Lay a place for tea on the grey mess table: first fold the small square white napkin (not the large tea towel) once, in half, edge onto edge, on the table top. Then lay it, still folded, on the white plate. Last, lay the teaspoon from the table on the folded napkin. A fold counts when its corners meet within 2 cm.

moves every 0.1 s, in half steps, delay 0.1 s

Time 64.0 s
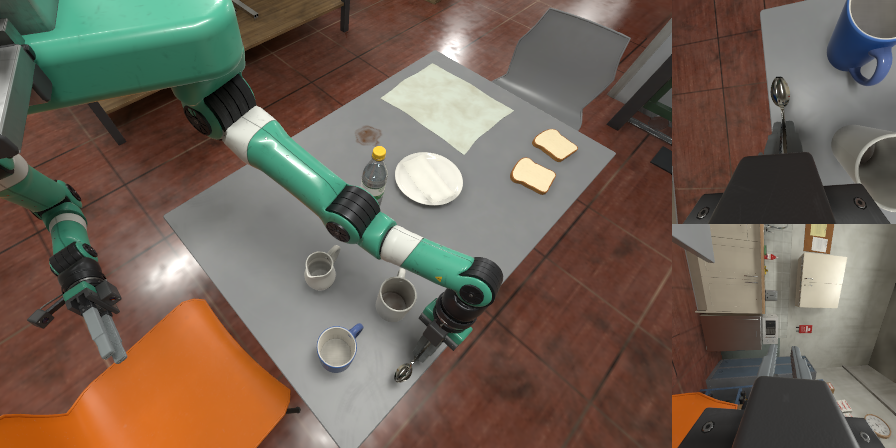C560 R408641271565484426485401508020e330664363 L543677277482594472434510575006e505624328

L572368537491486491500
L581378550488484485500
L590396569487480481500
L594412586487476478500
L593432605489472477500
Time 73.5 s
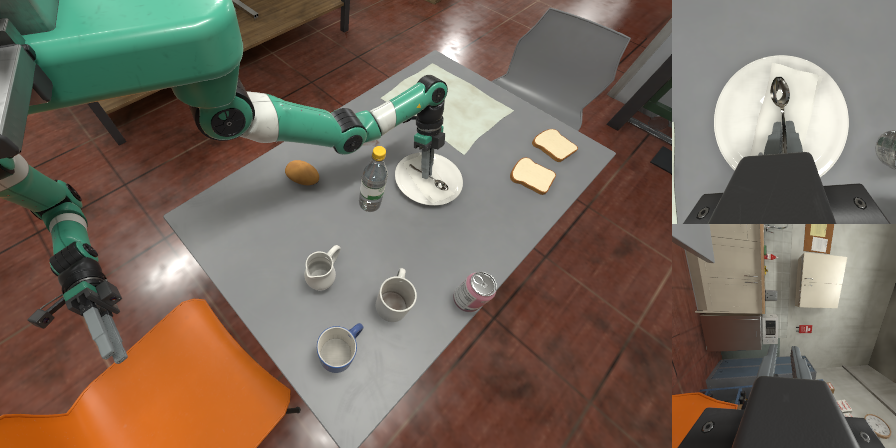C560 R408641271565484425485401508020e330664363 L567688403516595472428492432006e504638396

hold
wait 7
L500498500
L500486500
L500472500
L502450500
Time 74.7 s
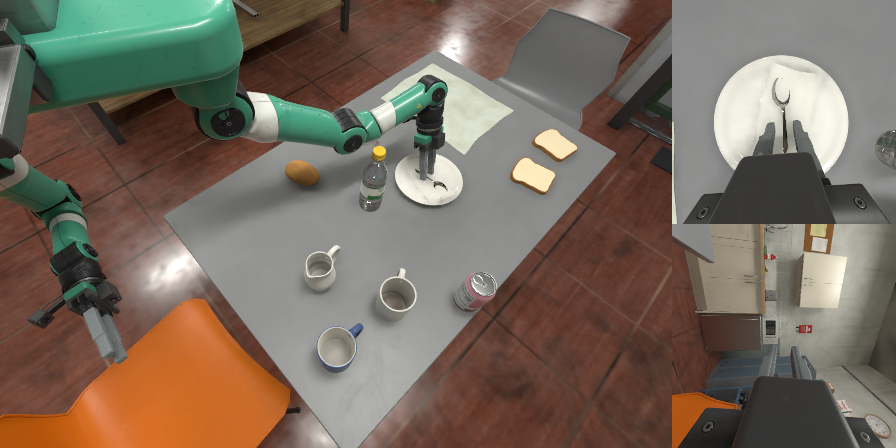C560 R408641271565484425485401508020e330664363 L567688403516595472428492432026e504638396

L504432503502500498500
L521408519505498491500
L539390537510496481500
L551376552513494474500
L556370557514494470500
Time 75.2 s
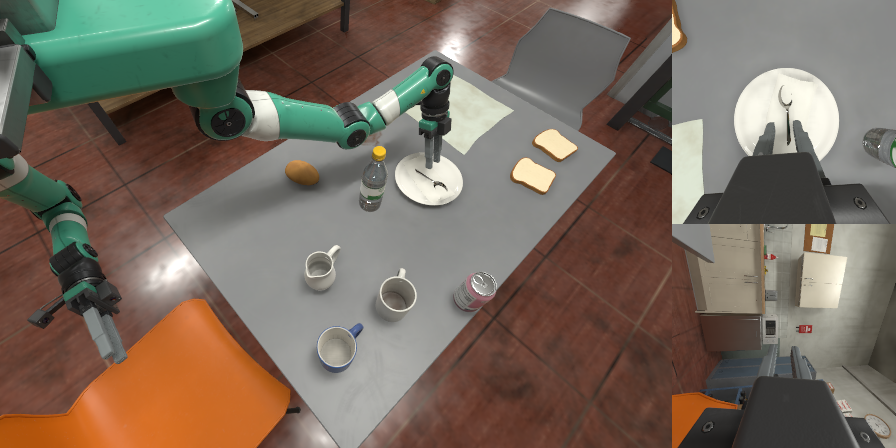C560 R408641271565484426485401508020e330664363 L571672406522594475428498430026e507632398

L552366560514494470500
L548362558516492468500
L542358557516492468500
L535364552516492470500
L523400537511496478500
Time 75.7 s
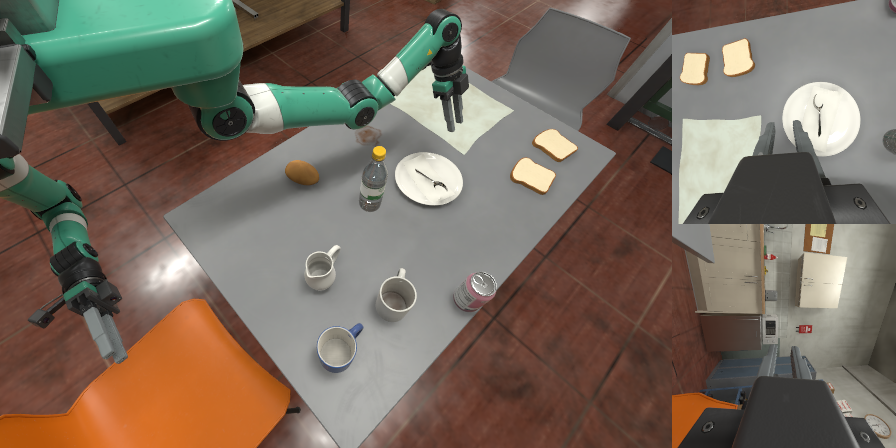C560 R409641271565484426485401508020e330664363 L580646418542590486434520428026e510620403

L513442520
hold
hold
hold
hold
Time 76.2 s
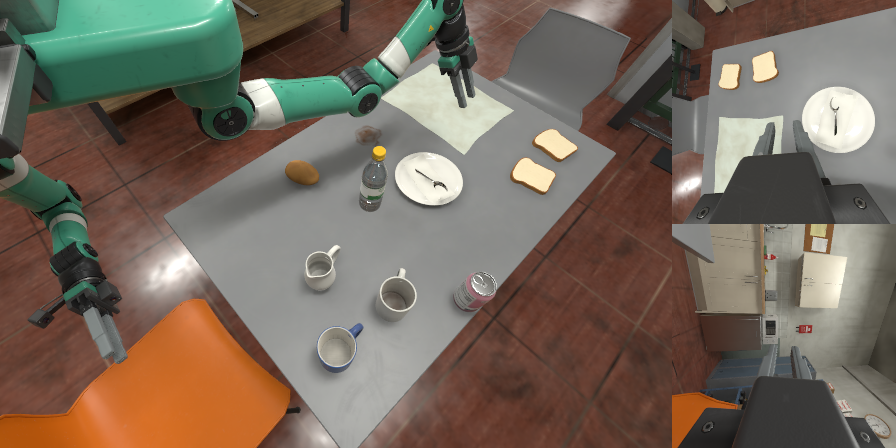C560 R408641271565484426485401508020e330664363 L582636421549587490436528428026e510617404

hold
hold
hold
hold
hold
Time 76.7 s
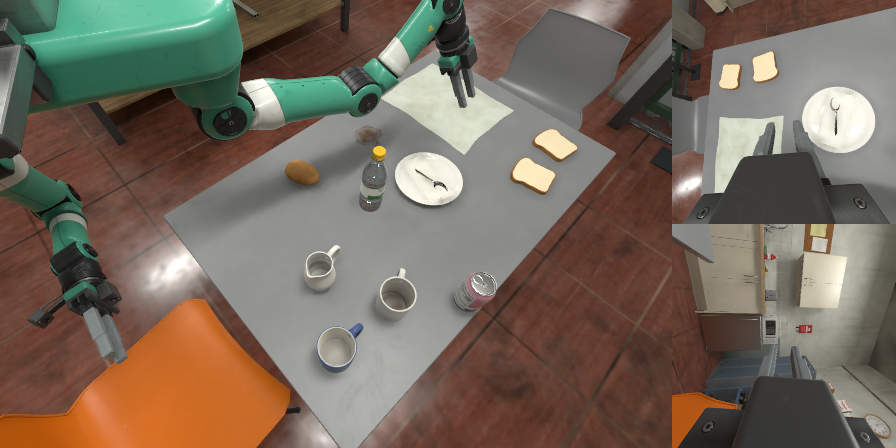C560 R408641271565484425485401508020e330664363 L582636421549587490436528428026e510617404

hold
hold
hold
hold
hold
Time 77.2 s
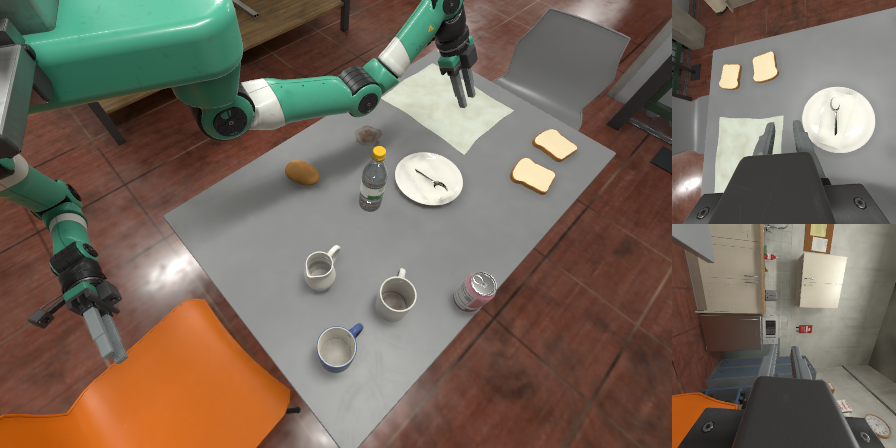C560 R408641271565484425485401508020e330664363 L582636421549587490436528428026e510617404

done
